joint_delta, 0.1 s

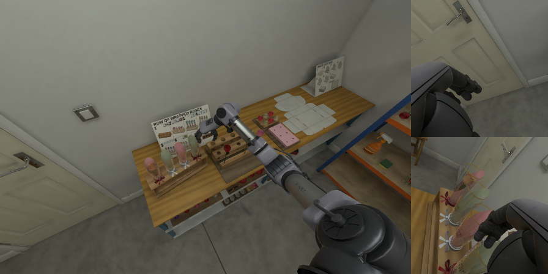R joints 23 37 83 64 -82 -49, 545 -439 347, 1 1 -100, 69 73 2, 60, tips 15 9 124, 24 84 125, 5 85 125, -11 40 66, -27 38 59. L joints 0 22 116 18 -78 10, 476 359 333, 0 0 -100, -100 0 0, 96, tips 15 12 123, 26 -105 124, 5 -106 125, -16 -106 122, -40 -102 103. Torso joints 677. Base. Head -48 52. Camera 210 -56 1024, 41 -46 -79, -74 -67 0

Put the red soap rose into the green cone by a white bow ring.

R465562489567529474501t500499500i500500500m500500500r500500499l500500499 L500499500499499499500 B500500500
